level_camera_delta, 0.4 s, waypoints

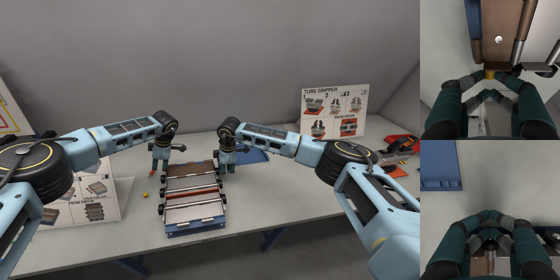R 64 527 405, 0 100 0, 16 0 -99, 0, tips 19 -5 130, 19 6 131, -19 6 130, -19 -5 131. L -210 499 402, -28 96 -5, 17 0 -99, 10, tips 18 12 130, 19 -14 130, -19 -6 128, -19 6 128. Base. Camera 588, 0 66 75, 100 0 0

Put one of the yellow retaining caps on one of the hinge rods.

R500500500t500507497i500488494m500488494r500512494 L484507493502501487490t500493497i500512495m500506497r500494497 B500500500
